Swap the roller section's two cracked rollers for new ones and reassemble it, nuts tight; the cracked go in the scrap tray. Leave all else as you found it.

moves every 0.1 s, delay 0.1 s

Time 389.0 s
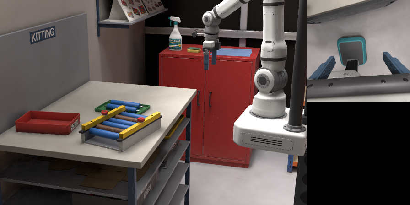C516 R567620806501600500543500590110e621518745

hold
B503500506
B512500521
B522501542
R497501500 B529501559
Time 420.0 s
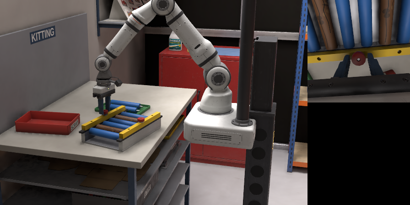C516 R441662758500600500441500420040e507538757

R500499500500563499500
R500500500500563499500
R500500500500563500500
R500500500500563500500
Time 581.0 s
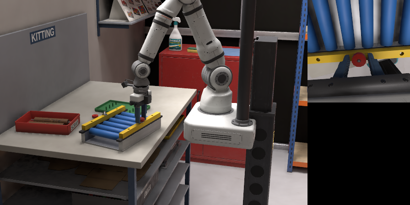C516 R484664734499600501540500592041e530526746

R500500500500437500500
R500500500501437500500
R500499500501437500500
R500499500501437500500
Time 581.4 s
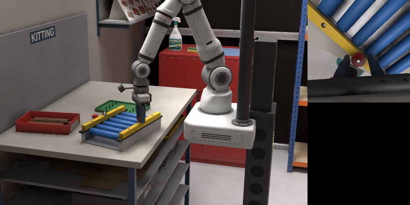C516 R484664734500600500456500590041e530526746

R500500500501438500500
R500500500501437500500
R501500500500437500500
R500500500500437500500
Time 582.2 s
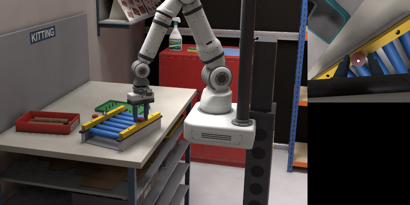C516 R484664734499600500419500441041e530526746

R500500500501441500479
R500500500500461500500
hold
hold
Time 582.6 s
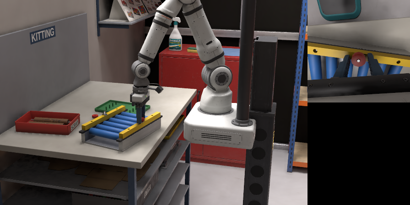C516 R484664733500600500473500404035e530526746

hold
hold
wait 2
R500500500500523500500
R500500500500546500500
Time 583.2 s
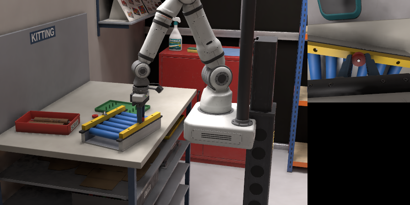C516 R484664734500600500473500404029e530526746

R500500500499559500500
R500500500499560500500
R500500500499561500500
R500500500499561500500
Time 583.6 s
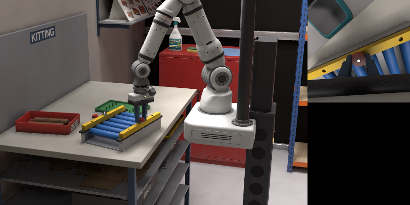C516 R484664734500600501417500444029e530526746

R500500500499561500500
R500500500499560501500
R500500500499560501500
R499500500499561501500
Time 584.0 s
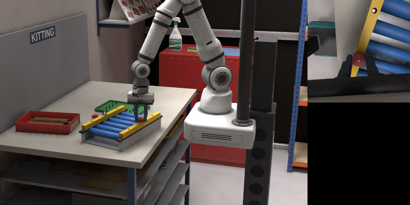C516 R484664734500600501403500525029e529526746

R499500500499561501500
R499500500499560501500
R499500500499560501500
R499500500499561501500
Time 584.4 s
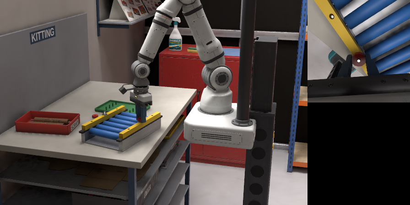C516 R484664734501600501445499583029e529526746

R499500500499561501500
R499500500499560501500
R499500500499560501500
R499500500499561501500
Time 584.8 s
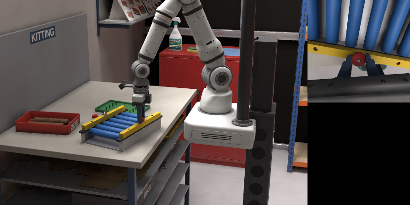C516 R484664733500600501535499594029e529526746

R499500500499561501500
R499500500499559501500
R499500500499549501500
R499500500499539501500
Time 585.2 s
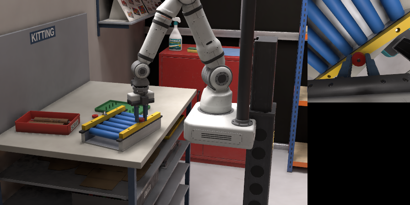C516 R484664733501600501593499538029e529526746

R499500500499533501500
R499500500499533501500
R500500500499533501500
R500500500500530501500
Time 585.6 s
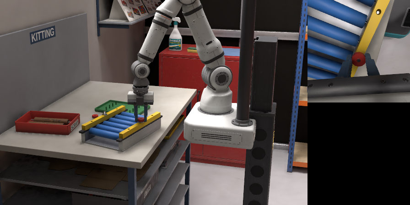C516 R484664733501600500599499488029e529526746

R500500501500520501500
hold
hold
hold
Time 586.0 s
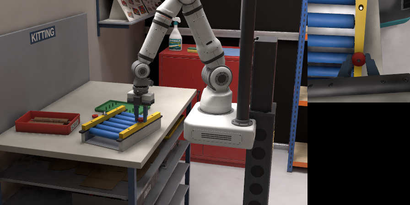C516 R484664733500600500592500461029e529526746

R500500500500501500515
hold
hold
hold
hold
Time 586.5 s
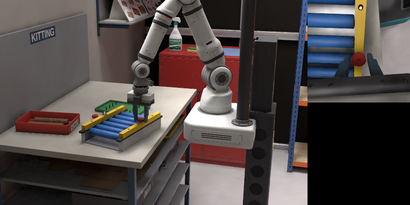C516 R484664733500600500592500461042e529526746

hold
R499494501
R499483502
R495476507500495501504
R490478513500485501500
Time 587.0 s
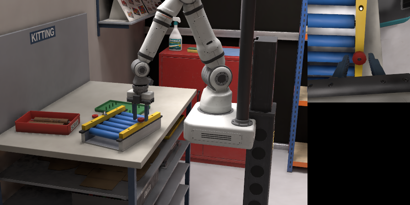C516 R483662734500600500592500460044e532525746

R480486522500472500500
R471494532501460500500
R465499541501452500500
R462500546501447500500
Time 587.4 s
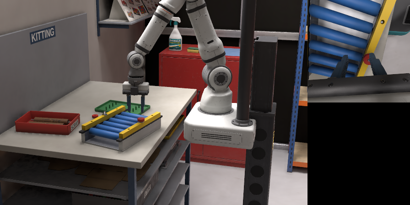C516 R478655740500600500599500486048e533524751

R460500547501445500500
R460500547501444500500
R460500547501444501500
R460500547501444501500
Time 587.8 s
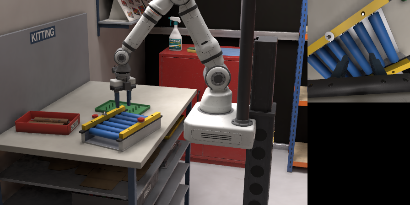C516 R461655760500600500578500563048e523528758

R460500547501444501500
R460500547502445501500
R460500547502445501500
R460500546501445500500
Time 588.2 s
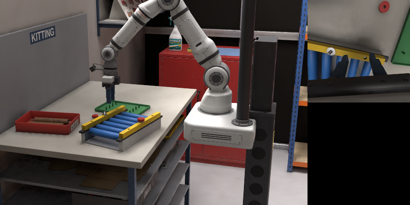C516 R445655779500600499512501599048e513535767

R464501542501445500500
R470503535501446501500
R477509527501455501500
R480518523501472501500
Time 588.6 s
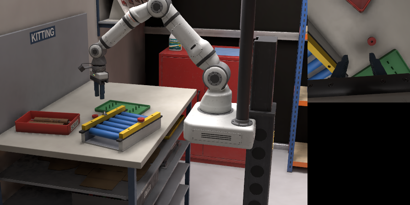C516 R431656796500600500441500580048e503544775

R484530518501487500500
R490540512
R496541505
R499534501
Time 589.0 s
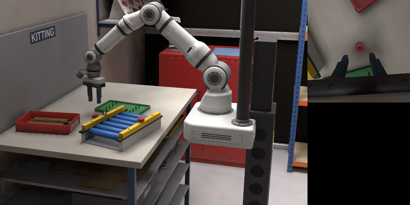C516 R424666803500600500421500562048e495553780

R500522500
R500510500
hold
hold
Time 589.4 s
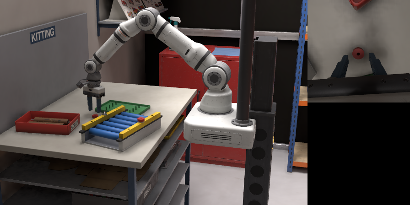C516 R424677804500600500422500562048e491559782

hold
hold
R501504500500492501500
R501508500500484501500
R502512500500484500500
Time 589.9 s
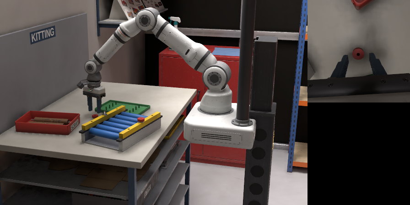C516 R424678804499600500418499557048e491559782

R501513500500489500500
R501514500
R500513500500498500472
R500508500
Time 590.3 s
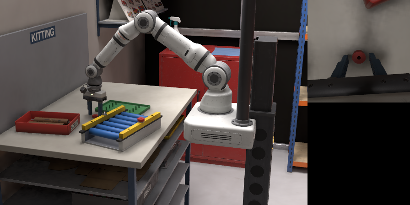C516 R424683804499600500411499545048e490561783

hold
hold
hold
hold
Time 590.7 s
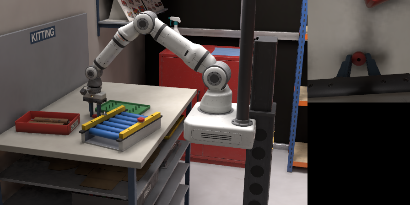C516 R424684804500600500411500545031e489562783

hold
hold
R500487500
R500473500
R501458499
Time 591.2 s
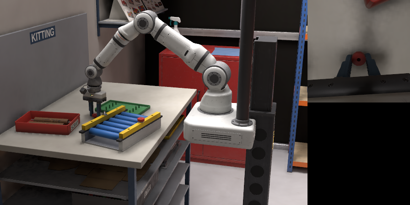C516 R424683804500600500411500545031e489562783

R501451499
R501447496
R504448491500498500500
R509457477500491500500
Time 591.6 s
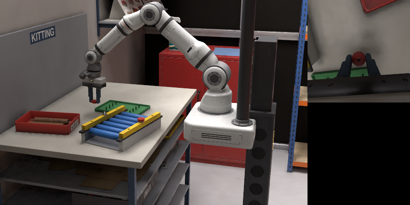C516 R424662803499600500411499545031e496552780

R514468463500482500500
R519483449500476499500
R522493441500473499500
R524499437500472500500
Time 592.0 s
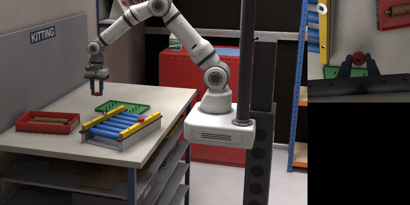C516 R430651787499600500402499521031e505541772

R523500438500472500500
R521501445500475500500
R516503456499478500500
R511509472499487500500
